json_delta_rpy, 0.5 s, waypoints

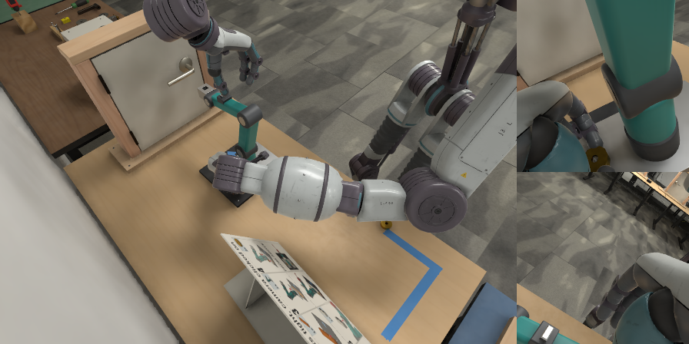R 578 -97 1112, 0 0 -100, -93 -37 0, 46, tips 21 25 153, 29 91 155, 6 91 155. L 642 -61 785, -18 -10 -98, -33 94 -4, 11, tips 29 -36 133, 27 -79 135, 9 -54 87. Base. Camera 736 520 1577, -18 -58 -80, -93 38 -6

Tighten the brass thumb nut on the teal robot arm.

{"right": {"position": {"x": 1.1, "y": -0.3, "z": -0.7}, "rotation": {"roll": 0.2, "pitch": -0.1, "yaw": -0.6}, "thumb": {"thumb_x": -0.2, "thumb_y": 0.1, "thumb_z": 0.0}, "index": {"index_x": 0.9, "index_y": -0.6, "index_z": 0.0}, "middle": {"middle_x": 0.0, "middle_y": 0.1, "middle_z": 0.0}}, "left": {"position": {"x": 1.4, "y": 0.3, "z": -1.3}, "rotation": {"roll": -0.6, "pitch": 0.4, "yaw": -33.7}, "grip": 0.00, "thumb": {"thumb_x": -2.7, "thumb_y": -14.8, "thumb_z": -5.7}, "index": {"index_x": 2.3, "index_y": 15.7, "index_z": -6.8}, "middle": {"middle_x": 0.0, "middle_y": 0.2, "middle_z": -6.4}}, "base": {"forward": -0.1, "left": 0.0, "turn_left": 0.0}}
